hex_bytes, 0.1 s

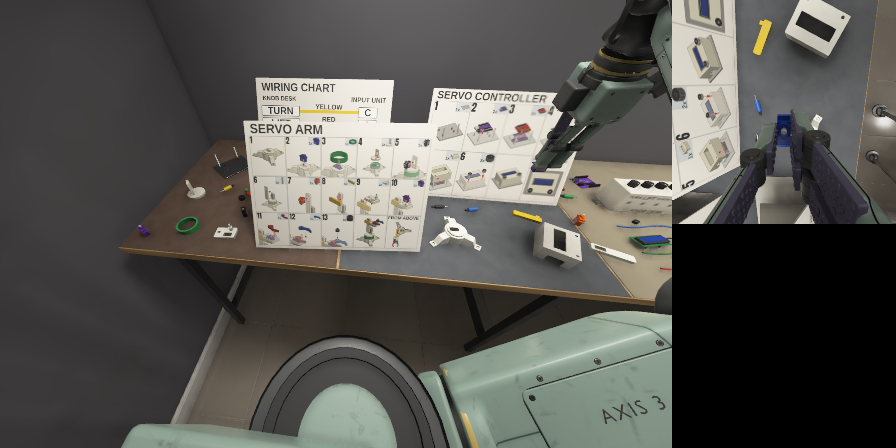R 414 240 392, 12 99 11, -10 12 -99, 11. Base. Camera 481, 0 75 67, 100 0 0

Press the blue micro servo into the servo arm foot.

800800800800800800FFA7EC8A5801
